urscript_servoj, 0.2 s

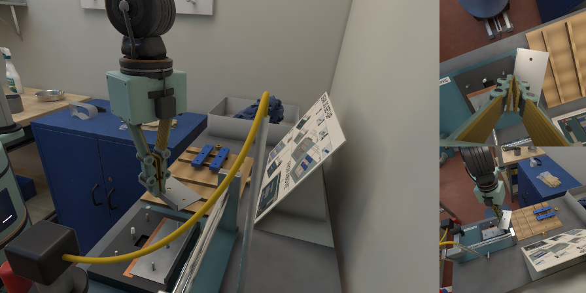R joints -3 26 120 0 34 31, 653 37 114, 1 0 -100, 46 89 1, 2. Torso joints 155. Camera 899 -373 439, -23 87 -44, 96 28 5
servoj([-0.0583, 0.4471, 2.1018, 0.0051, 0.5856, 0.5354])
rq_move(253)
set_torso([0.155])

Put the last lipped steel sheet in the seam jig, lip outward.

servoj([-0.0251, 0.4356, 2.1252, 0.0065, 0.5827, 0.8367])
rq_move(255)
